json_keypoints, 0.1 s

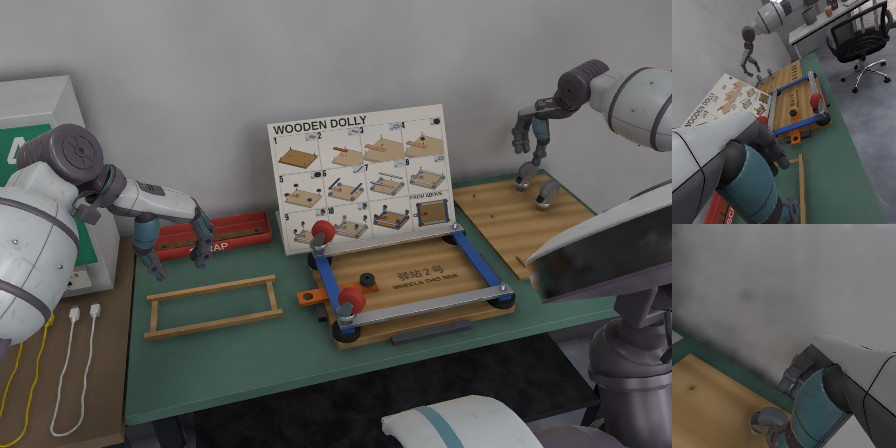R 1000 -431 119, 0 0 -100, 100 0 0, 50, tips 22 23 153, 30 93 155, 6 94 155. L 657 433 214, 0 0 -100, -34 94 0, 42, tips 21 -27 153, 29 -90 155, 5 -89 155. Base. Camera -89 341 771, 80 -19 -57, -25 -97 -3
{"right": {"points": [999.7, -431.3, 239.2, 964.6, -431.4, 119.2, 1034.8, -431.4, 119.2], "thumb": [21.6, 22.7, 153.4], "index": [29.8, 92.9, 154.9], "middle": [6.1, 93.7, 154.6]}, "left": {"points": [657.3, 433.1, 334.1, 646.9, 462.0, 214.0, 668.0, 403.3, 214.3], "thumb": [21.3, -26.6, 153.2], "index": [29.5, -89.6, 155.0], "middle": [5.5, -89.3, 154.6]}, "base": [0.0, 0.0, 0.000]}

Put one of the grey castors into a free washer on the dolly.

{"right": {"points": [999.9, -431.9, 229.7, 966.5, -432.2, 109.7, 1033.0, -431.6, 109.6], "thumb": [21.5, 25.2, 153.3], "index": [29.8, 90.4, 154.9], "middle": [6.1, 92.7, 154.7]}, "left": {"points": [657.7, 433.0, 333.7, 647.3, 461.7, 213.6, 668.3, 403.3, 213.9], "thumb": [21.1, -27.0, 153.2], "index": [29.5, -89.3, 154.3], "middle": [5.5, -89.7, 154.6]}, "base": [0.1, 0.0, 0.000]}
